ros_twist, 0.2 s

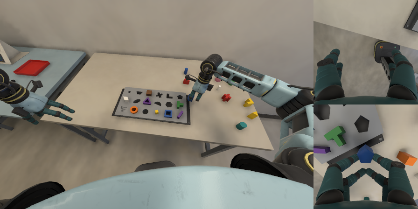R 469 -281 68, -1 0 -100, 76 -65 -1, 25, tips 18 -21 131, 19 21 131, -19 7 126, -19 -7 126. L 378 398 165, 0 0 -100, 0 -100 0, 112, tips 19 66 131, 19 -66 131, -19 -66 131, -19 66 131. Base. Camera 123 -9 561, 55 -7 -83, -13 -99 0

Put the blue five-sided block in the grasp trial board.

right_twist: {linear: {x: 0.083, y: 0.121, z: -0.003}, angular: {x: -0.02, y: 0.00, z: 0.34}}
right_gripper: {position: 0.011}
right_thumb: {thumb_x: 0.000, thumb_y: 0.000, thumb_z: 0.000}
right_index: {index_x: 0.000, index_y: 0.000, index_z: 0.000}
right_middle: {middle_x: 0.000, middle_y: 0.000, middle_z: 0.000}
right_ring: {ring_x: 0.000, ring_y: 0.000, ring_z: 0.000}
left_twist: {linear: {x: 0.000, y: 0.002, z: -0.001}, angular: {x: 0.00, y: 0.00, z: 0.00}}
left_gripper: {position: 0.112}
left_thumb: {thumb_x: 0.000, thumb_y: 0.000, thumb_z: 0.000}
left_index: {index_x: 0.000, index_y: 0.000, index_z: 0.000}
left_middle: {middle_x: 0.000, middle_y: 0.000, middle_z: 0.000}
left_ring: {ring_x: 0.000, ring_y: 0.000, ring_z: 0.000}
cmd_vel: {linear: {x: 0.000, y: 0.000}, angular: {z: 0.00}}
